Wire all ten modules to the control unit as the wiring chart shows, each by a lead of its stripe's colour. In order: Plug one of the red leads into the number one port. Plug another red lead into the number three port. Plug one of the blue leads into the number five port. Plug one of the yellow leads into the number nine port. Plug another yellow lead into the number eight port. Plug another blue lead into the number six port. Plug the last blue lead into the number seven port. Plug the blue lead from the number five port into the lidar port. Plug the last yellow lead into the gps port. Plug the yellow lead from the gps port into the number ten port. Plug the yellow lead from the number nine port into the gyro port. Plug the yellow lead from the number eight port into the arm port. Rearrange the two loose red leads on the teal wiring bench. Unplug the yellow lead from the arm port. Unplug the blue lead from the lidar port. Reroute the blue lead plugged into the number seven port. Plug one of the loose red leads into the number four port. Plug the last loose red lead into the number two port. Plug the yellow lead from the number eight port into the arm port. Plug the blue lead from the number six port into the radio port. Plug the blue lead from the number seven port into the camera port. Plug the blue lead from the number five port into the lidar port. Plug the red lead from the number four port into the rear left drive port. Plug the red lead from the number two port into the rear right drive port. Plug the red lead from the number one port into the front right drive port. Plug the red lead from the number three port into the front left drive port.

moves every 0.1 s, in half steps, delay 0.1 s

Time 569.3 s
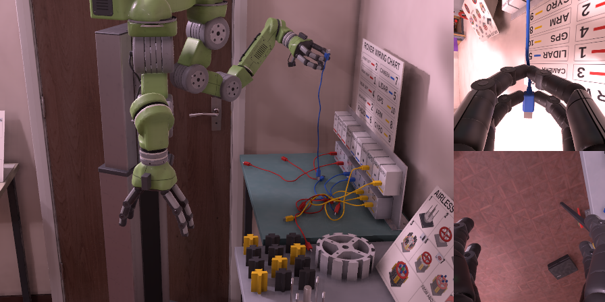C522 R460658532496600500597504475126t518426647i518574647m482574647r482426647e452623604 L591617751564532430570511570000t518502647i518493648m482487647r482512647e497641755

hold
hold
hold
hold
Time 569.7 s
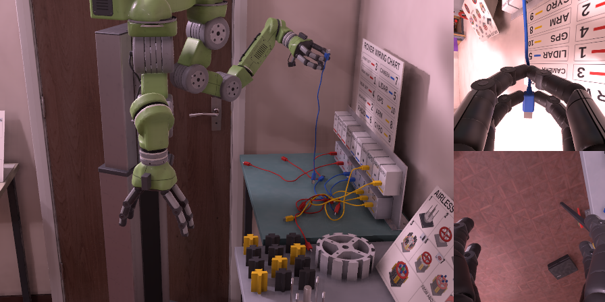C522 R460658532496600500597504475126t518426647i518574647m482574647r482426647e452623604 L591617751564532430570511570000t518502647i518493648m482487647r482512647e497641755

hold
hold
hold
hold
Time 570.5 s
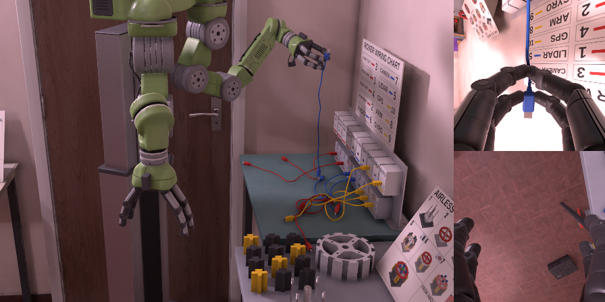C522 R460658532496600500597504475126t518426647i518574647m482574647r482426647e452623604 L591617751564532430570511570000t518502647i518493648m482487647r482512647e497641755

hold
hold
hold
hold
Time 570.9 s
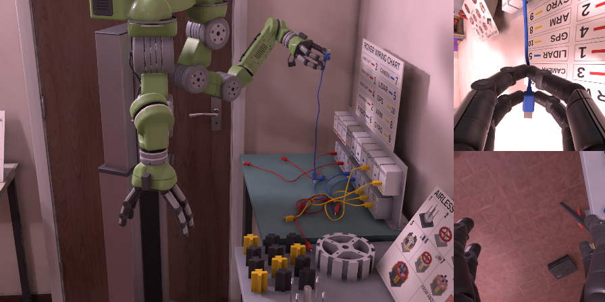C522 R460658532496600500597504475126t518426647i518574647m482574647r482426647e452623604 L591617751564532430570511570000t518502647i518493648m482487647r482512647e497641755

hold
hold
hold
hold
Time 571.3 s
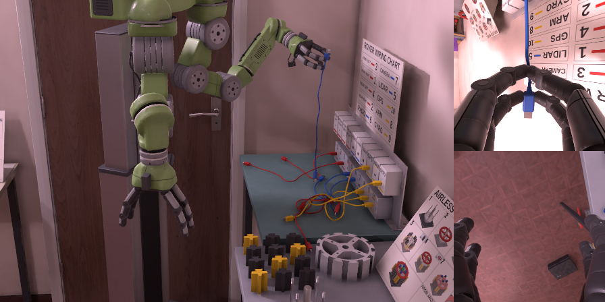C522 R460658532496600500597504475126t518426647i518574647m482574647r482426647e452623604 L591617751564532430570511570000t518502647i518493648m482487647r482512647e497641755

hold
hold
hold
hold
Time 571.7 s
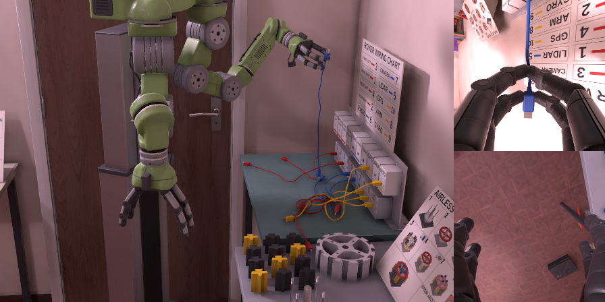C522 R460658532496600500597504475126t518426647i518574647m482574647r482426647e452623604 L591617751564532430570511570000t518502647i518493648m482487647r482512647e497641755

hold
hold
hold
hold
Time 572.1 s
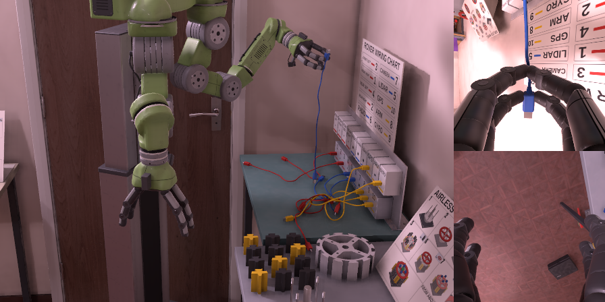C522 R460658532496600500597504475126t518426647i518574647m482574647r482426647e452623604 L591617751564532430570511570000t518502647i518493648m482487647r482512647e497641755

hold
hold
hold
hold
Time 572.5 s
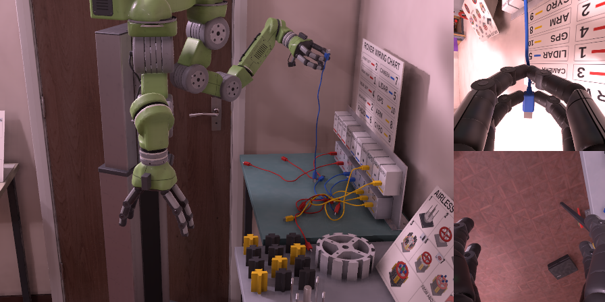C522 R460658532496600500597504475126t518426647i518574647m482574647r482426647e452623604 L591617751564532430570511570000t518502647i518493648m482487647r482512647e497641755

hold
hold
hold
hold
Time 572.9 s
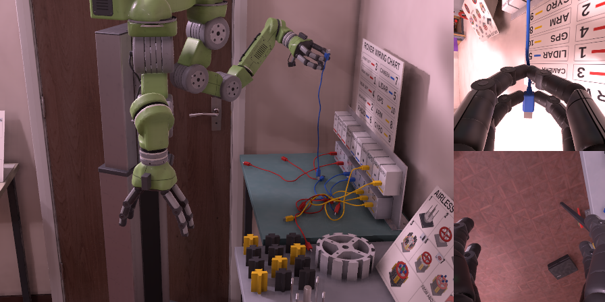C522 R460658532496600500597504475126t518426647i518574647m482574647r482426647e452623604 L591617751564532430570511570000t518502647i518493648m482487647r482512647e497641755

hold
hold
hold
hold
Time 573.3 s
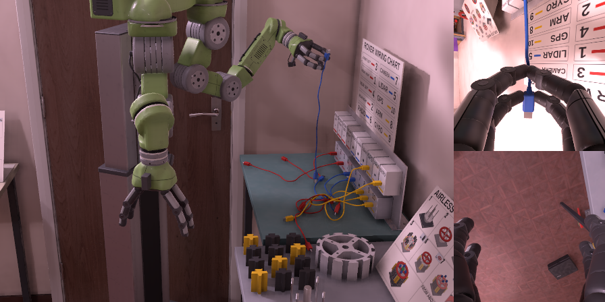C522 R460658532496600500597504475126t518426647i518574647m482574647r482426647e452623604 L591617751564532430570511570000t518502647i518493648m482487647r482512647e497641755

hold
hold
hold
hold
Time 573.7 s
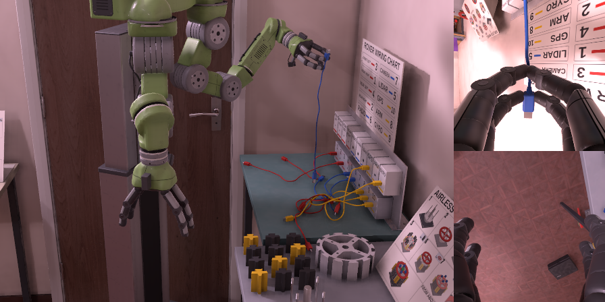C522 R460658532496600500597504475126t518426647i518574647m482574647r482426647e452623604 L591617751564532430570511570000t518502647i518493648m482487647r482512647e497641755

L496502502502500500500i500544465m500544470
L496506500504500502500t501478486i500535476m500536479r500464479e504504502
L498512498504500506500t501495495i500515491m500518492r500482492e508504504
L498518498506502512500t500507500i500498498m500504499r500496499e510504504
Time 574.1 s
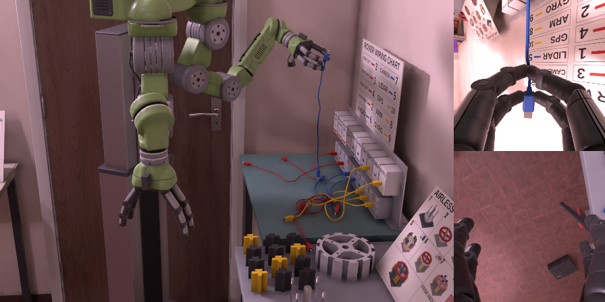C522 R459658532496600500597504475126t518426647i518574647m482574647r482426647e452623604 L590617751564533431570510570000t518502647i518493648m482487647r482512647e497641755

L498526496508502516500t500508500i500496498m500502499r500498499
L498532494510500518500m500503499r500497499
L498540490512500524500i500497500m500505498r500496498
L498546488513500528500m500506498r500495498
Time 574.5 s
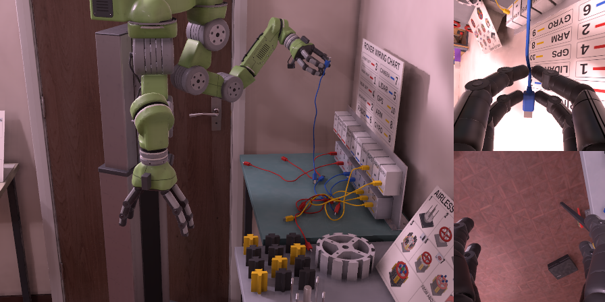C522 R460658532496600500597504475126t518426647i518574647m482574647r482426647e452623604 L590624750560544433570514570003t518510646i518491646m482486648r482514648e499641755

L498552486511500532500r500494498
L498556488511498534500m500507498r500493498
L498556486511496536500
L498556484511494536500m500508497r500492497
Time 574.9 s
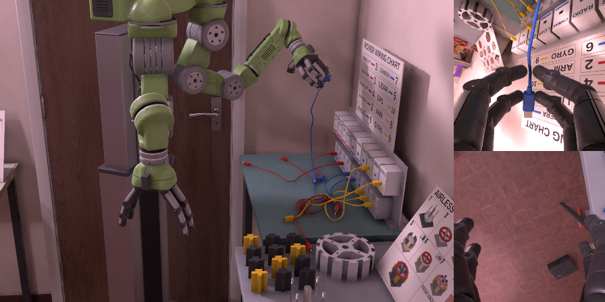C522 R459658532496600500597504475126t518426647i518574647m482574647r482426647e452623604 L590639746546563438564524573005t518511646i518490646m482486648r482514648e501638753

L496560480511490534500m500509497r500491497
L494562476513486530500
L491562472517482528500m500510496r500490496
L491562470518480526500
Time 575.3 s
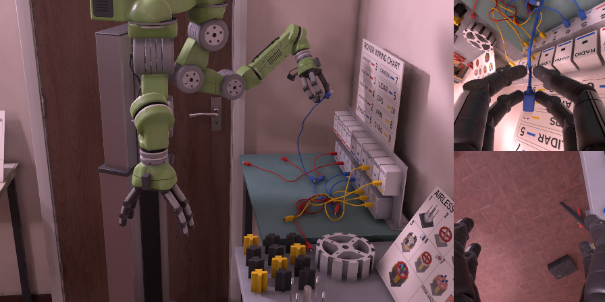C522 R460658532496600500597504475126t518426647i518574647m482574647r482426647e452623604 L588653742534578447551532580005t518511646i518490646m482486647r482514648e501639749

L491562470520480524500m500511496r500489496
L491560470520480522500
L491562468518480524500m500512496r500488496
L491564468518480524500
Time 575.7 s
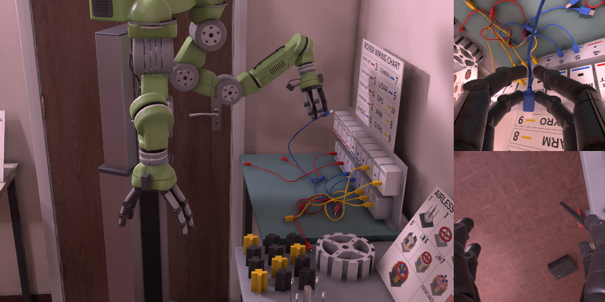C522 R459659532496600500597504475126t518426647i518574647m482574647r482426647e452623604 L585668737525590464533527591005t518511646i518490646m482486647r482514647e499642745

L493564468518480526500m500513495r500487495
L495566468518480526500r500486495
L501570468516478524500m500514494
L505578468516476520500r500485494
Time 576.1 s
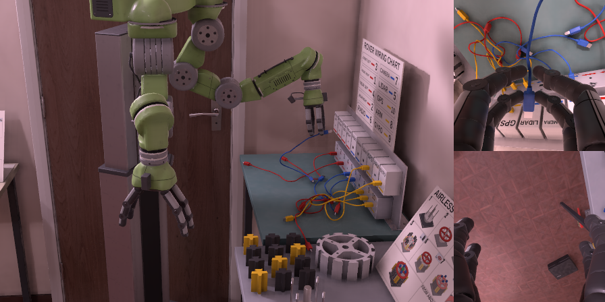C522 R459658532496600500597504475126t518426647i518574647m482574647r482426647e452623604 L583683731512597480514518597005t518511646i518490646m482487648r482513648e502644741

L513584468514474516500m500515494
L521590470512474512500
L530590473512474508500m500516494r500484493
L534586477512474504500r500483493
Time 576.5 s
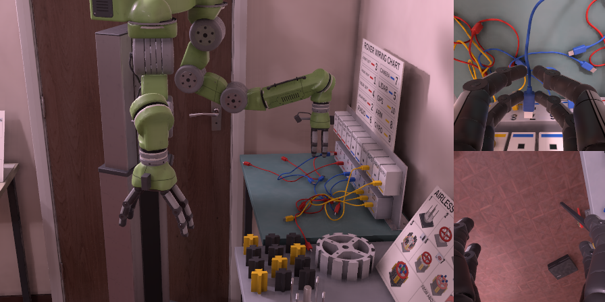C522 R459659532496600500597504475126t518426647i518574647m482574647r482426647e452623604 L585701726502600492494508599005t518511646i518490646m482487647r482514648e510648738

L538580483508478500500
L542570489506484500500m500517493
L542554497504490500500r500482492
L540538501m500518492
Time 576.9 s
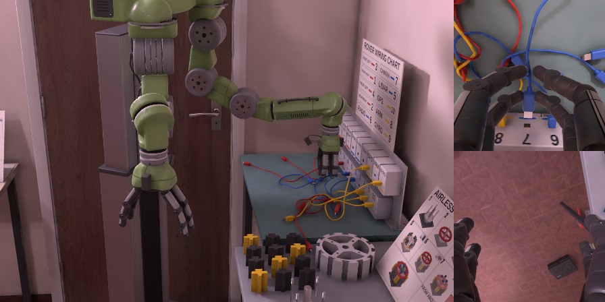C522 R459659532496600500597504475126t518426647i518574647m482574647r482426647e452623604 L593718723499600499480501598005t518511646i518490646m482487648r482513647e519650735

L532526503498498496500r500481492
L524518506m500519492
L518514506r500481491
L514510504m500520491r500480491
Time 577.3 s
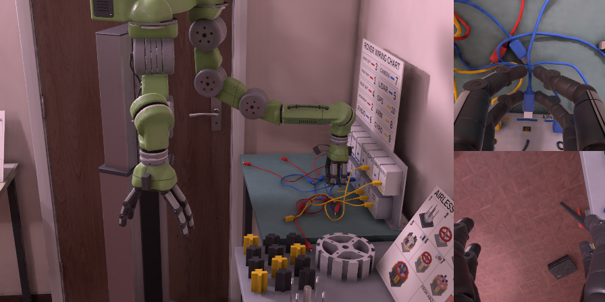C522 R460659532496600500597504475126t518426647i518574647m482574647r482426647e452623604 L599723723500600499478501598005t518511646i518490646m482487647r482513647e523650734

L512508502
L508506504
L506502504m500521490r500479490
L502502504
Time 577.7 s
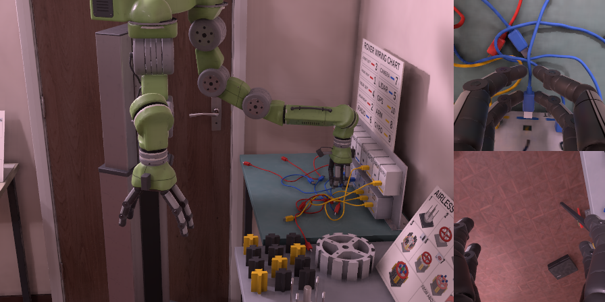C522 R459659532496600500597504475126t518426647i518574647m482574647r482426647e452623604 L602725723501600499478501598005t518511646i518490646m482487647r482513647e526650734

Lm500522490r500478490
hold
hold
L500500502m500523489r500477489
L502500502
